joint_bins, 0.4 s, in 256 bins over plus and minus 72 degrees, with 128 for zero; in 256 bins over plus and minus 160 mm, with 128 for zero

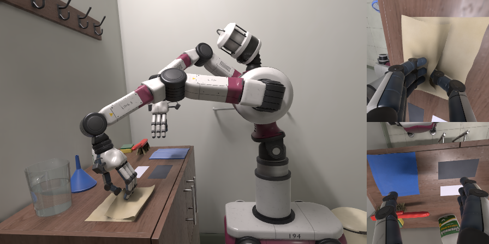R joints 145 -10 42 81 -26 -60 -39, 540 55 153, 0 0 -100, 0 100 0, 126, tips 0 -75 145, 23 74 147, 0 74 147, -23 74 147. L joints 114 -2 -53 61 44 -81 137, 578 454 34, -33 0 -94, 94 0 -33, 0, tips 0 8 144, 23 -11 146, 0 -10 146, -23 -11 147. Torso joints 168. Camera 278 1098 344, 15 -98 -14, -99 -14 -7

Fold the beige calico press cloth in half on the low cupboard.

128 128 128 128 128 128 128 255 128 128 128 128 128 128 128 128 128 128 128 128 128 130 130 123 133 136 130 0 128 128 128 128 128 128 128 128 128 128 128 128 128
